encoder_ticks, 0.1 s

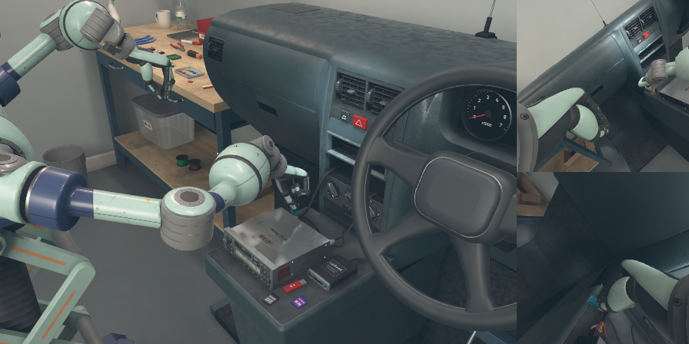R joints 77 46 -79 82 51 -62 26, 691 -313 29, 5 -25 -97, 98 20 -1, 0, tips 15 42 125, 17 52 126, 6 44 64, -10 43 57. L joints 115 18 -80 109 -104 92 -98, 477 -43 311, 10 -4 -99, -98 17 -10, 0, tips 14 -45 123, 20 -51 126, 6 -49 125, -12 -51 122. Torso joints 306. Camera 0 -1102 713, 51 71 -49, 80 -60 -2
2920,2574,1147,2986,2630,1346,2348,0,15,42,125,17,52,126,6,44,64,-10,43,57,3360,2256,1139,3291,860,3092,932,0,14,-45,123,20,-51,126,6,-49,125,-12,-51,122,306

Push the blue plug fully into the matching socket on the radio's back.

2920,2570,1147,2982,2625,1340,2359,0,16,37,125,16,57,126,6,43,70,-10,42,62,3360,2256,1139,3291,860,3092,932,0,19,-71,109,19,-33,117,5,-41,120,-12,-51,122,306
